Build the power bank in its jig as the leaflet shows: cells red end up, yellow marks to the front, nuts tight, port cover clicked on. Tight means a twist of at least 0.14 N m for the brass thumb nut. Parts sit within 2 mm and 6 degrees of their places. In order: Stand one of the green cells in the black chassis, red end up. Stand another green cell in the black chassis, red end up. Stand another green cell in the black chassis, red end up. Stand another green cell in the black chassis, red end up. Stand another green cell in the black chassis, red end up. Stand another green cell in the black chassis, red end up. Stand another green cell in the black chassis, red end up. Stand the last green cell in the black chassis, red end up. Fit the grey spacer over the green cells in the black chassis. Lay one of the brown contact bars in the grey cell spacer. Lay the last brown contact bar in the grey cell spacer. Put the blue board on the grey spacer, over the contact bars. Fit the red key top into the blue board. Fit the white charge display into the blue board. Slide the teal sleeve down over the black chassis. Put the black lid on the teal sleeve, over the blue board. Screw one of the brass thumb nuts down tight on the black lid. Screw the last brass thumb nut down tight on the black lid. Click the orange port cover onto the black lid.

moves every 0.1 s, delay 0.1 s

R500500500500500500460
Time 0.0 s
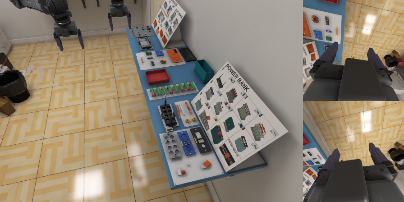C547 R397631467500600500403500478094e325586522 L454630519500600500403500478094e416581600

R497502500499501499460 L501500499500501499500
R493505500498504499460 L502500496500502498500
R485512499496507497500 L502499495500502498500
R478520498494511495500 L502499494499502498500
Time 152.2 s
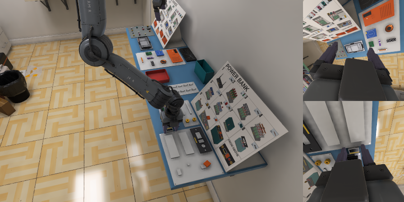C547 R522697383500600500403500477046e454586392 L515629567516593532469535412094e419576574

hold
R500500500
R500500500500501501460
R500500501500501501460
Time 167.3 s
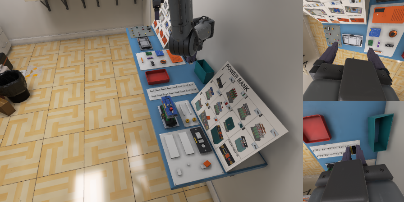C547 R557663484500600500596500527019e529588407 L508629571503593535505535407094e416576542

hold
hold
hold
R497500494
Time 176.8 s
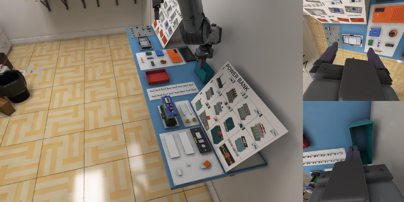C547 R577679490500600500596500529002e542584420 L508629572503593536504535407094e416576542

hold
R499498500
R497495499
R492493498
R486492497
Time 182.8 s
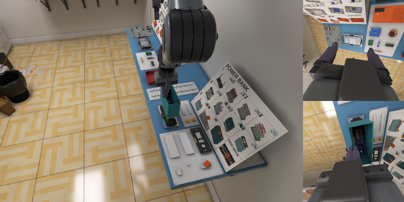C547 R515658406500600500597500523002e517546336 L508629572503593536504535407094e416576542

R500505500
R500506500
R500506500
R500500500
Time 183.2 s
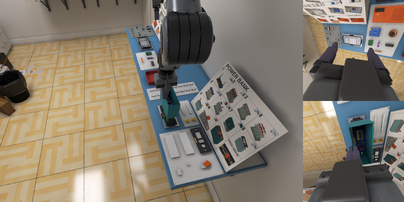C547 R515660406500600500597500523002e517547337 L507629572503593535504535407094e416576542

hold
hold
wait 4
R500501500
R500503500
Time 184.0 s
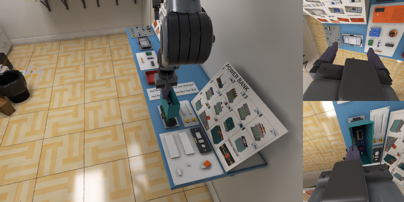C547 R515660406500600501597500523002e517547337 L508629572503593536504535407094e416576542

R500505500
R500507500
R500507501
R500506500
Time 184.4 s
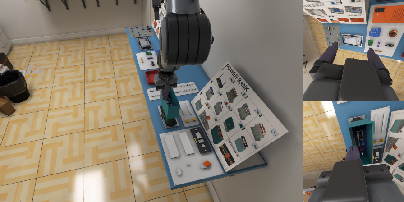C547 R515662406500600500597500523002e516548337 L508629572503593536504535407094e416576542

R500505500
R500505500
R500505500
R500505500
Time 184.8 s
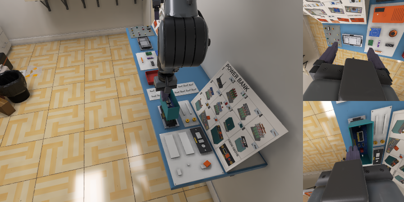C547 R515665406500600500597500523002e515550338 L508629572503593536504535407094e416576542

R500505500
R500506500
R500506500
R500505500
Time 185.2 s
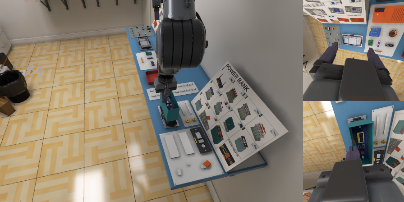C547 R515667407500600500597500523002e514551339 L508629572503593536504535407094e416576542

R500505500
R500505500
R500505500
R501505499
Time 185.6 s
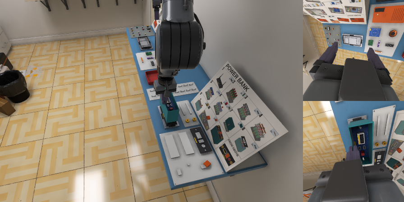C547 R515670407500600500597500523002e514553340 L508629572503593536504535407094e416576542

R501505500
R500505500
R500506500
R500506500
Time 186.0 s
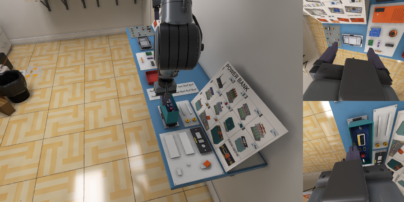C547 R515672406500600500597500523002e513554341 L508629572503593536504535407094e416576542

R500505500
R500505500
R500504500
hold
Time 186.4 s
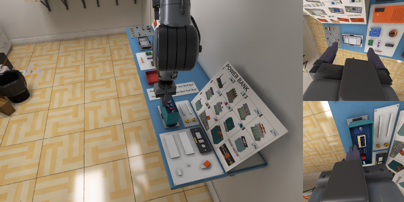C547 R515674406500600500597500522002e513556342 L508629572503593536504535407094e416576542

hold
R500499500500500500514
R500500500500500500506
hold
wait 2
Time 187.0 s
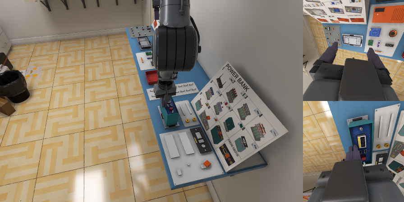C547 R515675407500600500597500523015e513556342 L508629572503593536504535407094e416576542

R501497500
R501493499
R503489496
R509486492500500500540
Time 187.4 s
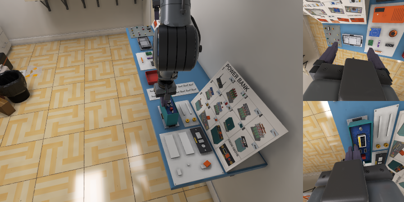C547 R515673406500600500597500523006e514554341 L508629572503593536504535407094e416576542

R518485486500500500540
R527486478500500500540
R534490471500500500540
R539495467500500500540
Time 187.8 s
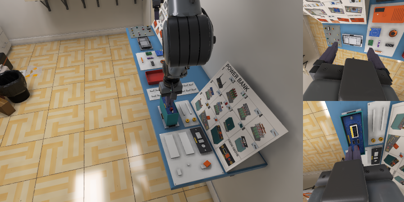C547 R527666397500600500597500523015e522545336 L508629572503593535504535407094e416576542

R541499465500500500540
R542502465500500500540
R541507466
R538514469
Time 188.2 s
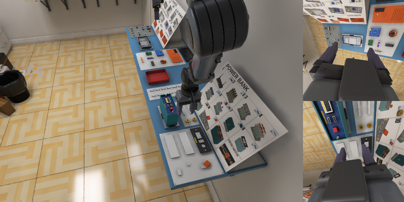C547 R545667381500600500597500523070e532537334 L508629572503593535504535407094e416576542

R532524473
R526533478
R518538485
R511537491
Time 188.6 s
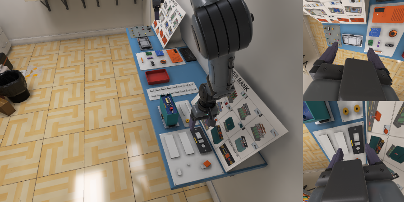C547 R557681372500600501597500522070e531547339 L508629572503593536504535407094e416576542

R506529495
R503519497
R502509498
hold
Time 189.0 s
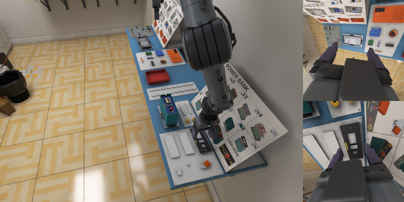C547 R558690370500600500597500523070e530555343 L508629572503593536504535407094e416576542

R500500500
hold
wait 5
R501500500
hold
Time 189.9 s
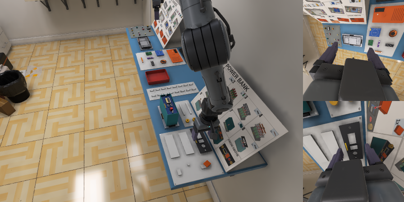C547 R559690370500600500597500523070e530555344 L508629572503593536504535407094e416576542

hold
hold
R500505500
R500509501
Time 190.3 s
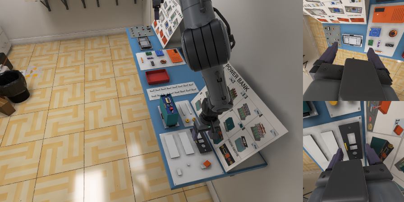C547 R559691370500600500597500522070e530555344 L508629572503593535504535407094e416576542

R499512501
R500514501
R500511501
R500506501
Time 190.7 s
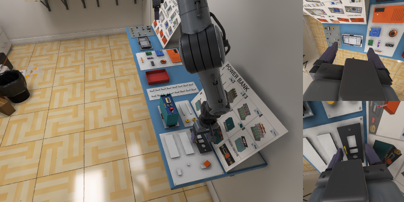C547 R559696371500600500597500523070e529560348 L508629572503593536504535407094e416576542

R500502499
hold
hold
R500500500499501500460
R500500500499501500460
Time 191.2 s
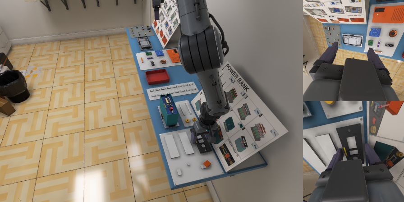C547 R559697370500600500597500522070e529560348 L508629572503593536504535407094e416576542

R500500500500500500460
R501499500500500500460
R500500500500500500490
R500500500500500500490
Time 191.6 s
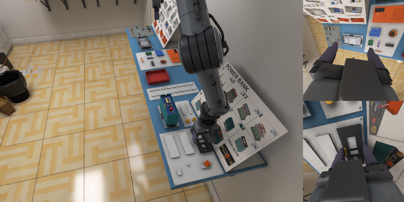C547 R559697370500600499598500522057e529560348 L508629572503593536504535407094e416576542

R500500500500500500490
hold
hold
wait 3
R499495500
